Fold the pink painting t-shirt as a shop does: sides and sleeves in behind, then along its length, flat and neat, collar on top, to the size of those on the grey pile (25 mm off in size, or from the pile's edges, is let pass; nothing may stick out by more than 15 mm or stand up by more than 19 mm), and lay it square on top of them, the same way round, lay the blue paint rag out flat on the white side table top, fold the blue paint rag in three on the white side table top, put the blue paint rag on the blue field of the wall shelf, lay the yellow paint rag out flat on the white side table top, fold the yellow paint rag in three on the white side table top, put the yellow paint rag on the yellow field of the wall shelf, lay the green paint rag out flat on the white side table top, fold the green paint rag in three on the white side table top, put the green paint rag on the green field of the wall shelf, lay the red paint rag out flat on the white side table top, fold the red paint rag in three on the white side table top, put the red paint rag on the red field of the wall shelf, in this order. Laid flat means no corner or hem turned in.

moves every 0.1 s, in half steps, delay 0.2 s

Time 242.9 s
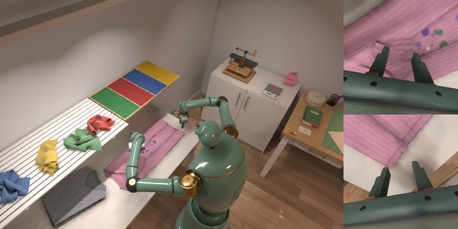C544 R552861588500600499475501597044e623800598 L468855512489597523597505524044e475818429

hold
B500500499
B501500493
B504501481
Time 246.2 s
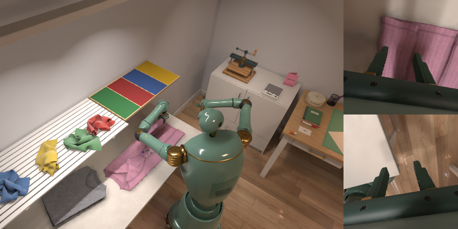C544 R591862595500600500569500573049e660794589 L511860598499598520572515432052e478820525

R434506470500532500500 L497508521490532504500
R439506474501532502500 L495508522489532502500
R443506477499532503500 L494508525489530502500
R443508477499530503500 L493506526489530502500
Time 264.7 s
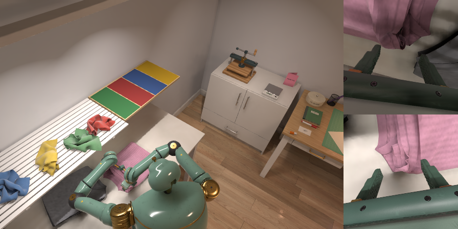C544 R462863453484596523558490581075e530791476 L419862485471590532442509419075e398830408

hold
hold
R494502506498500501486 L512504500496502498486
R489508516494500501460 L525510499490502495460
R480514529488500500460 L542514500483502492469
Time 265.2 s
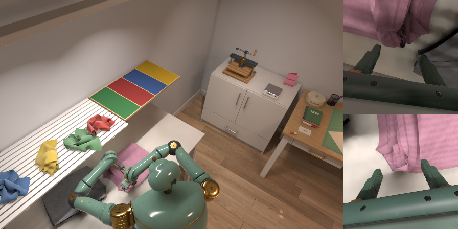C544 R462863453484596523558490581075e530791476 L419861485471590531442509419072e398830408

R475518535487500501470 L553516498480502491480
R479522530489500502500 L546522498481500493500
R485526521492500503500 L533528496487500494500
R493532507 L515530498492500495500
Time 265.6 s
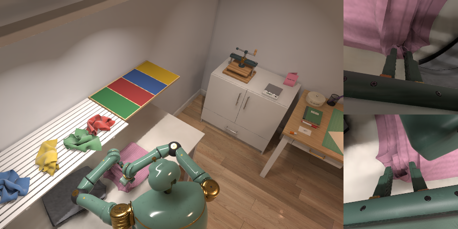C544 R457866459484598515558497582015e531798478 L428865485477595520441503419015e402829416

R501532494 L497528499
R509522488 L483520503
R517512482500500500500 L476510508e500516493
R521504480 L475502509
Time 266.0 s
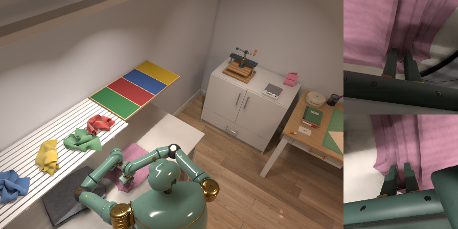C544 R456872461483598512558500582015e531803479 L430871485479597515441500419015e403831417

R521502480 L473500510
R521502477 L471500511
R521502477 L474502511
R521500480 L474502511
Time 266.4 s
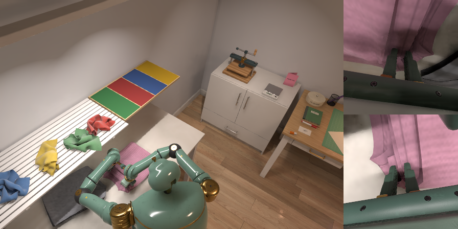C544 R460874456483598513558500582015e533802480 L424873487479597515441500419015e403833415

R519500481 L474500511
R521500480 L474500511
R522500479 L473500514
R522500479 L473500514
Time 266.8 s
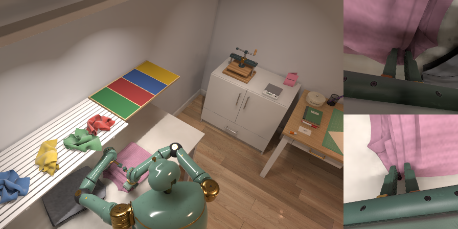C544 R465875452483598513558500582015e534801481 L418873490479597515441500419015e403833415

R521500477 L474500511
R521498480 L475498509
R520492483500500500511 L476492508501500502511
R511474488 L484474501
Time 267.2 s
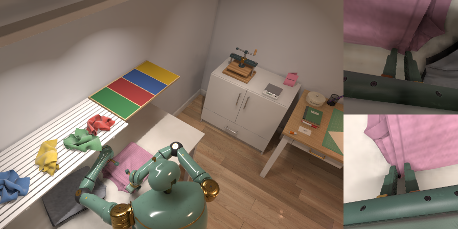C544 R469875447483598513558500582015e535799481 L412874493479597515441500419015e404833416

R502454492500500500517 L491458494503500501523
R490448499502500499500 L503454486506500501500
R478456507506500499525 L513460480509500504525
R466468514511500498500 L527470471516500507500
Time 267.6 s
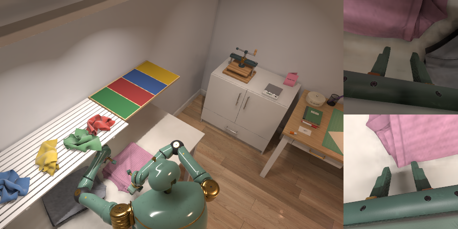C544 R471868445483598513558500582043e535793480 L409867493479596517441501419043e402830415

R458480519514500496512 L533482463521498511511
R462488519512500497500 L531488467520498509500
R475494513509498499500 L520492478513500506500
R488496507 L511496488507500503500
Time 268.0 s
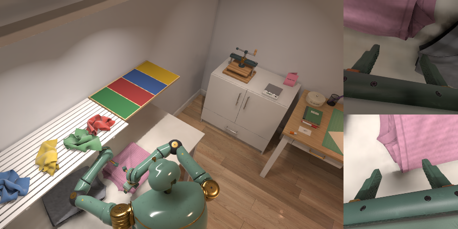C544 R464862448485597520558493581080e530789476 L414862487473593527441507419079e398829409

hold
hold
R500500500
R502502499500500500492 L501500502499500498492
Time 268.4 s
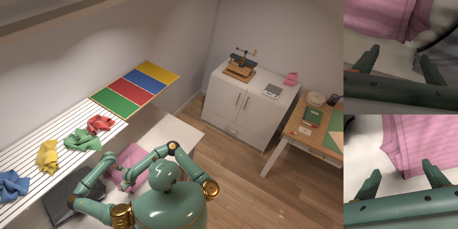C544 R461861450485596523557489582080e528789474 L417861484471590533441510420079e397830406

R508508497497502499500 L499506506493500497500
R515518493492502498482e511522514 L496512509488500496476
R522530491483500496500 L494522513480500491500
R528538488479500497495 L492530517476500489494
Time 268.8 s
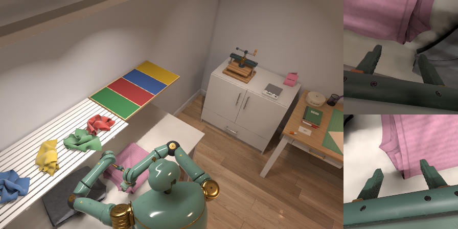C544 R462863450485597522558490581059e528789474 L417862485472591530441508419057e397830407

R524540490483502496500 L495532515480500491500
R516536495491502496500 L496528509488500496500
R508534495 L498528504
R503530498 L498528501
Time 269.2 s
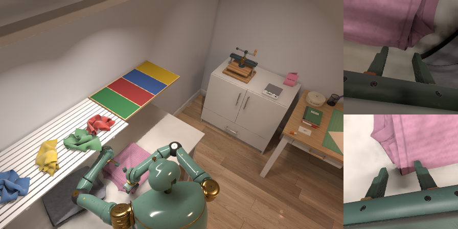C544 R467871448488599510558499581052e532797479 L415869488479597515442500419047e401830413

R500522500 L501522497
R500516500 L502516496
R502508499
hold
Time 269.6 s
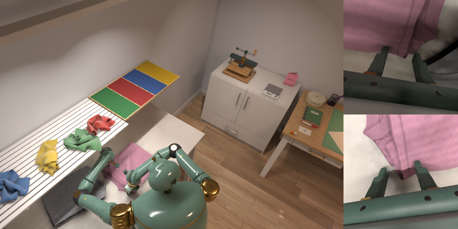C544 R467877448489599509558499581052e532802479 L415874489479597514442499419047e402833413

R501502497498500501500 L500500500
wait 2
R504500502 L504500502
R509500504500500500490 L508500505500502500490
R513502506 L510498505
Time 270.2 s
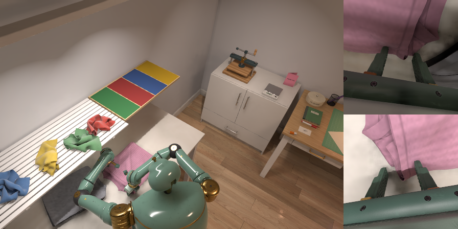C544 R467877448488599509558500582052e532802479 L415875489479597514442499419047e402833413

R513502506498500501488 L508498505500500500490
R509500506 L508500505500498500490
R507500507500500500490 L509500506500500500490e507508507
R508502509 L507498507500500500490
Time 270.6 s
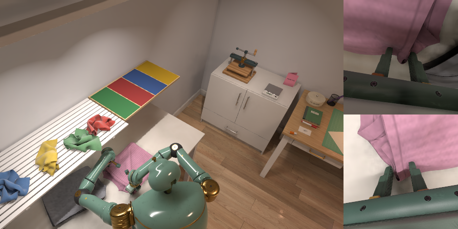C544 R470877449488599509558500582032e535802481 L417875490479597514441499419027e403834415

R508502509500500500490 L507498507500500500490
R508500509 L507498507500500500491
R507500507499500498497 L506500506
L503500505
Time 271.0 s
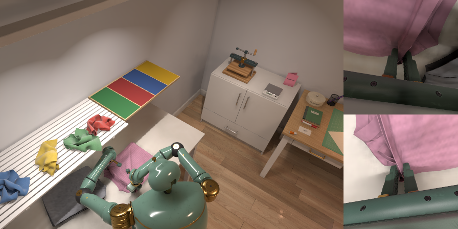C544 R471877451488599509558500582012e537802483 L418875492479597514441499419008e405834417

L501498502
hold
R501500502500500500495 L502500499501500502495
R501500502500500500495
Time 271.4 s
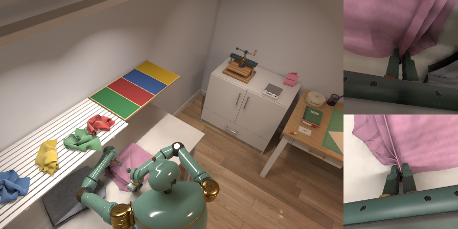C544 R472877452489599508558500582009e537802483 L419875492479597514442499419008e405834417

hold
L500498500
hold
L500500500
hold
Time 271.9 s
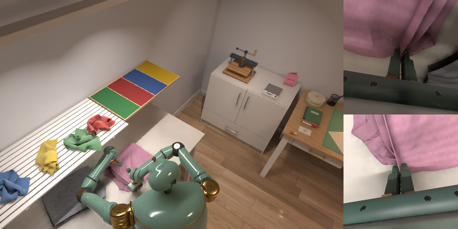C544 R472877452489599508558500582004e537802483 L419875492479597514442499419005e405834418

hold
hold
hold
L499500498
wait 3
R500496500 L501496502
R501490502 L502490503
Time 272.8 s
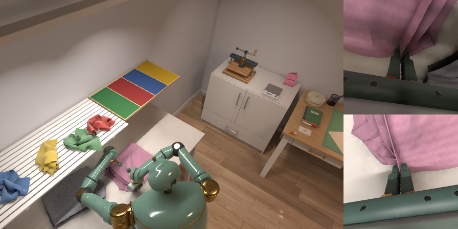C544 R472877452489599508558500582004e537802483 L419875492479597515441499419005e405834417

R503482505 L505482504
R504476507 L508478505
R505474504 L506476506
R507472503 L506476506
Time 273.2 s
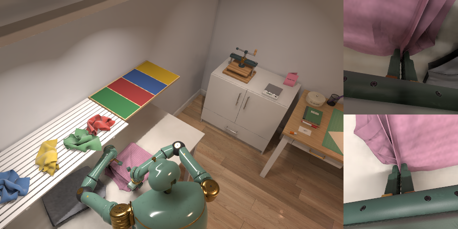C544 R472875453489599508558500582004e538801483 L419872493479597515441499419005e405833418

R508472505 L506476506
R506472506 L507476507
R503478505 L504482507
R502486503 L502488503
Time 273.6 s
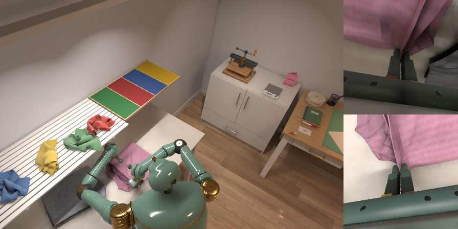C544 R473869454489599508558500582004e540797484 L420867495479597515442499419005e406830421

hold
hold
L502498499
R500498500
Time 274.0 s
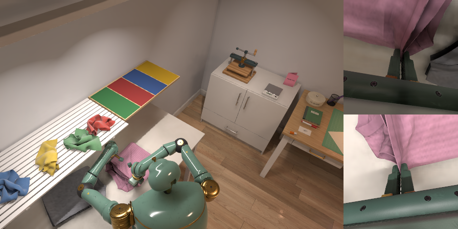C544 R474866455489599508558500582004e541794484 L421865495479597514441499419005e406829422

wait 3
R504494502501500502500 L502494503504500502500
R509488506502500503500 L504486507507500507500
R512480511503500505500 L508478509511500514500
R513474518504502507500 L510474513515500521500
